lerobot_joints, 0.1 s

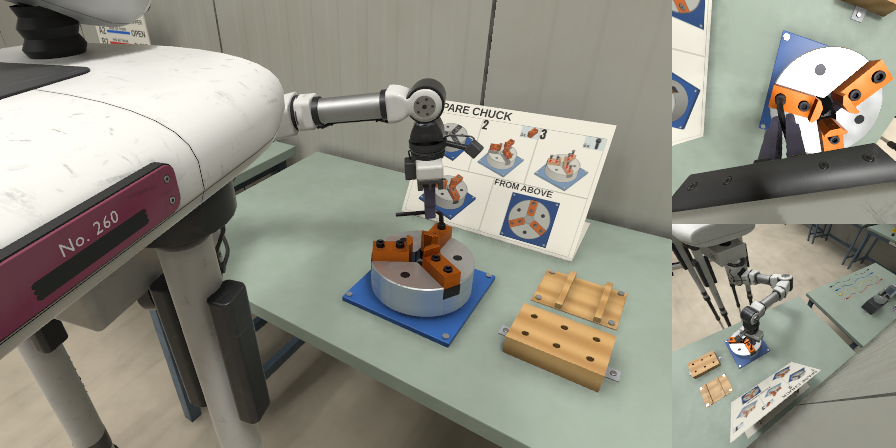R joints -22 102 80 103 77 92 -8, 659 -271 999, 2 -9 -100, -97 -25 0, 7. Torso joints 609. Base. Camera -149 -406 1463, 79 33 -52, 36 -93 -4
{"j1.pos": -21.7, "j2.pos": 101.5, "j3.pos": 79.5, "j4.pos": 103.1, "j5.pos": 76.9, "j6.pos": 92.2, "j7.pos": -8.0, "grip.pos": 7, "t1.pos": 608.8, "forward.pos": 0.0, "left.pos": 0.0, "turn_left.pos": 0.0}

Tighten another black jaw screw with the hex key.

{"j1.pos": -21.4, "j2.pos": 102.0, "j3.pos": 79.8, "j4.pos": 103.1, "j5.pos": 76.6, "j6.pos": 92.9, "j7.pos": -8.6, "grip.pos": 0, "t1.pos": 608.8, "forward.pos": 0.0, "left.pos": 0.0, "turn_left.pos": 0.0}
